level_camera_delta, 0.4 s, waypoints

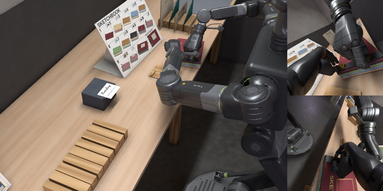R 255 976 1386, 0 100 0, -53 0 -85, 4, tips 16 33 107, 19 59 108, 7 45 63, -9 41 56, -23 42 51. L 158 954 1416, 1 86 50, -1 50 -86, 4, tips 15 -37 124, 21 -56 126, 4 -56 125, -12 -57 122, -27 -59 109. Base. Camera 1016, 0 66 75, 100 0 0

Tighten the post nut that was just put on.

R501500500500500500503t499497501i499503500m500500500r500499500l500500501 L500503500500500500506t499507501i500500500m500500500r500500500l500500500 B500500500
